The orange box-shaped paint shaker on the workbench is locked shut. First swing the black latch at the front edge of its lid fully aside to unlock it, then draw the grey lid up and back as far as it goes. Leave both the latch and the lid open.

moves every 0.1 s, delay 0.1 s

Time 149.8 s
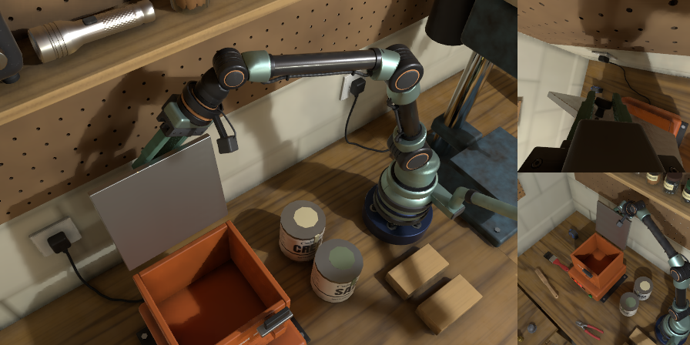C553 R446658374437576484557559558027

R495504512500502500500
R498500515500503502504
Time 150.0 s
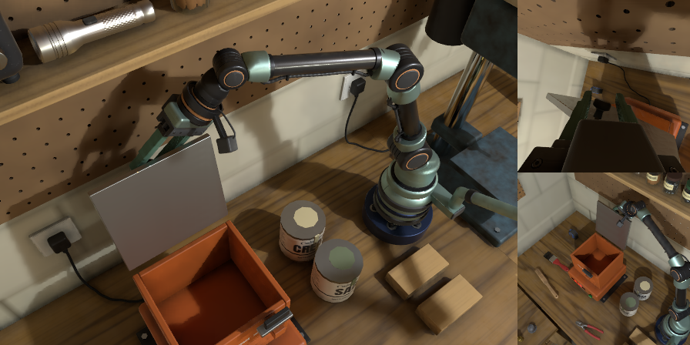C553 R446659375437576485558559557041

R509498522499504503500
R520495527499504504515
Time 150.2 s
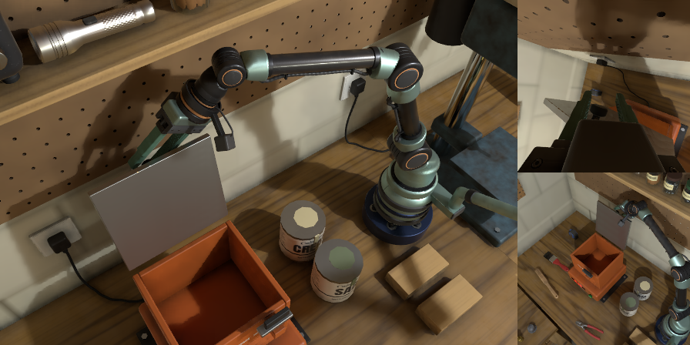C553 R445659378436576486558559556039

R530494531500504504500
R536494532500505503512
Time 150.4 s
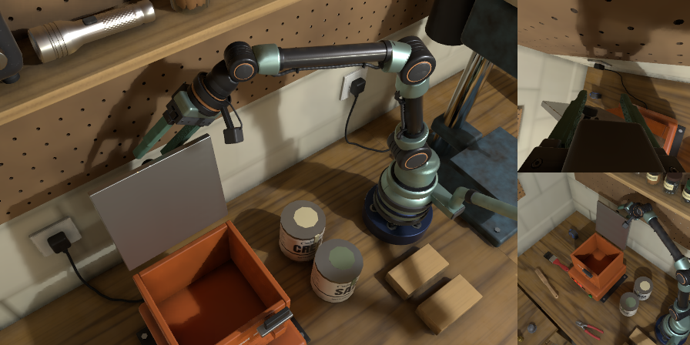C553 R449658383433573487558562554054

R539493531499505503500
R540492529499505503510
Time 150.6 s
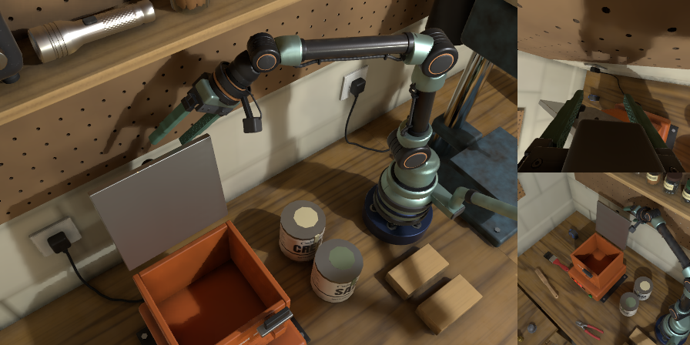C553 R457657390431571489558564551066

R542493526500504503500
R541495521500503502504
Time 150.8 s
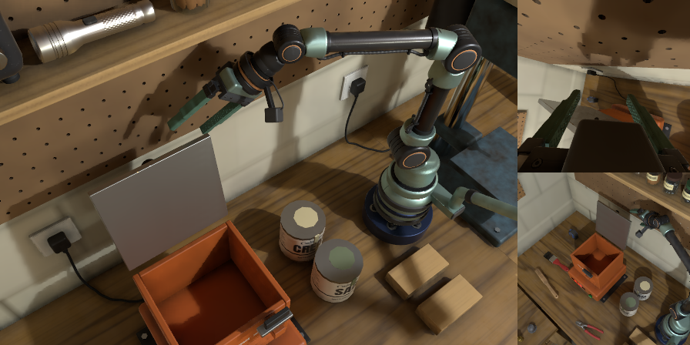C553 R466655396428569491557566549076

R532497515500503501500
R520498510500502500500
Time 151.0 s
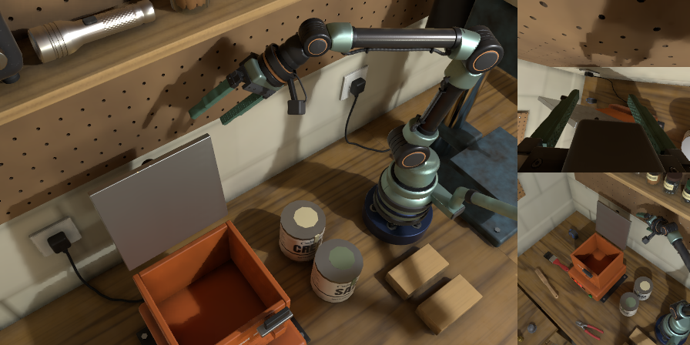C553 R475654401426567493557567547080

R509499505500501500500
R503500502
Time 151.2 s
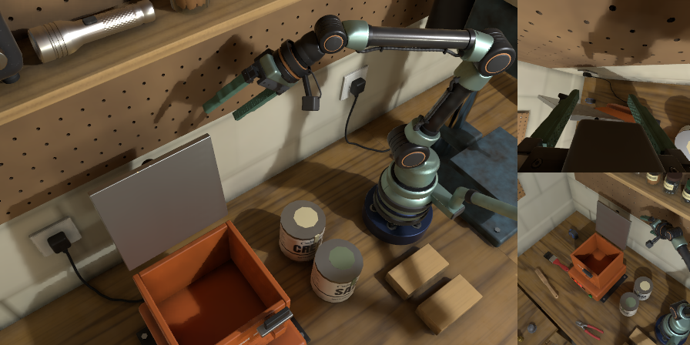C553 R480653403426567494557568546080

hold
hold
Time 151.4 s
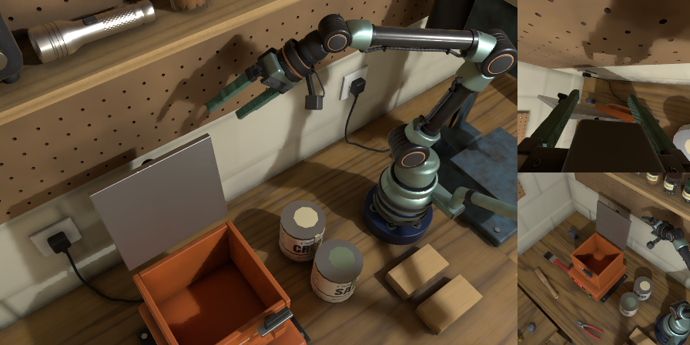C553 R480653403426567494557568546080

hold
hold
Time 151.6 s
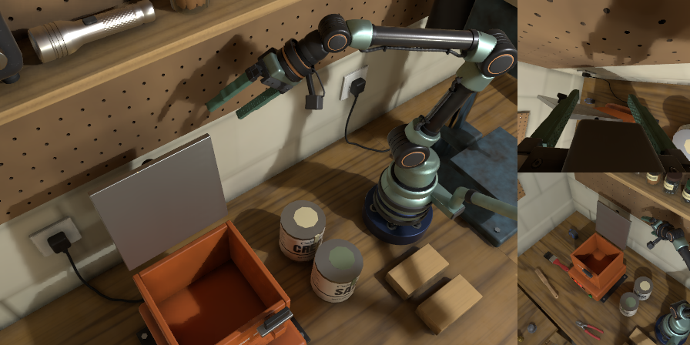C553 R480653403426567494557568546080

hold
hold
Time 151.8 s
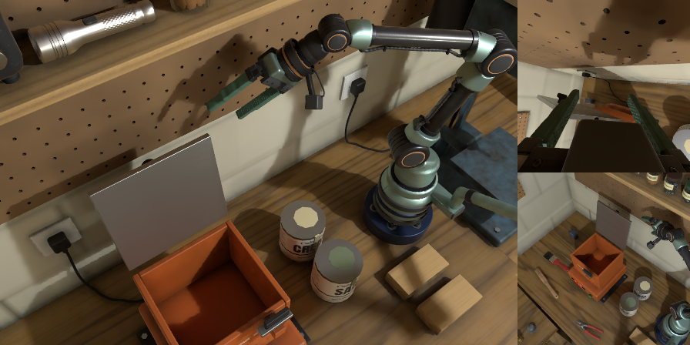C553 R480653403426567494557568546080

hold
hold
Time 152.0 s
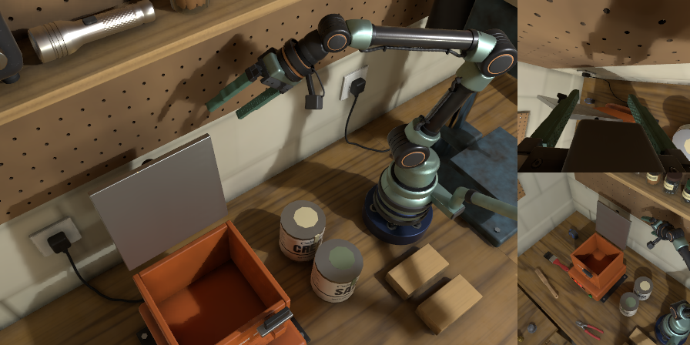C553 R480653403426567494557568546080

hold
